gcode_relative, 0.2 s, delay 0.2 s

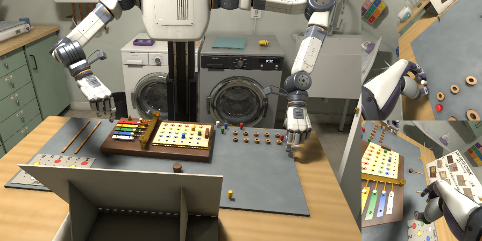R 559 -181 1022, 0 1 -100, 54 84 0, 30, tips 15 16 124, 15 77 125, 6 44 74, -10 40 66, -22 39 59. L 475 447 886, 0 0 -100, -100 3 0, 24, tips 15 -27 125, 24 -66 125, 6 -67 125, -10 -41 66, -21 -39 60. Base. Camera 1418 181 1490, -87 -11 -48, -12 99 -2

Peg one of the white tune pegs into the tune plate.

T1 G91 G1 X0.0 Y0.0 Z0.0 A0.0 B0.0 C0.0 S29.5
T2 G91 G1 X0.0 Y0.0 Z0.0 A0.0 B0.0 C0.0 S13.0
T2 M100 (index) 0.0 0.9 0.1
